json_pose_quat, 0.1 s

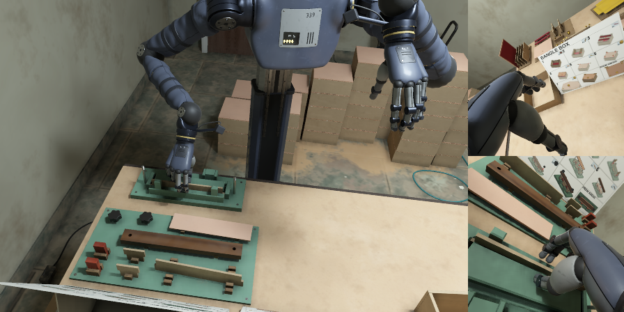R 344 -371 55, 4 0 -100, 93 -36 4, 27, tips 15 26 125, 23 68 126, 6 67 125, -10 40 66, -21 40 59. L 576 61 463, 0 0 -100, -100 0 0, 96, tips 15 12 123, 21 -106 124, 4 -106 125, -13 -107 122, -28 -104 102. Base. Camera 1207 -367 902, -75 13 -65, 14 99 3
{"right": {"position": [0.344, -0.371, 0.055], "rotation": [0.012, 0.823, 0.567, 0.016], "gripper": 0.027, "thumb": [0.015, 0.026, 0.125], "index": [0.023, 0.068, 0.126], "middle": [0.006, 0.067, 0.125], "ring": [-0.010, 0.040, 0.066], "little": [-0.021, 0.040, 0.059]}, "left": {"position": [0.576, 0.061, 0.463], "rotation": [0.000, 0.707, -0.707, -0.001], "gripper": 0.096, "thumb": [0.015, 0.012, 0.123], "index": [0.021, -0.106, 0.124], "middle": [0.004, -0.106, 0.125], "ring": [-0.013, -0.107, 0.122], "little": [-0.028, -0.104, 0.102]}, "base": [0.000, 0.000, 0.000]}

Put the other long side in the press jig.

{"right": {"position": [0.344, -0.371, 0.060], "index": [0.024, 0.068, 0.126], "middle": [0.006, 0.068, 0.125], "little": [-0.021, 0.039, 0.060]}}
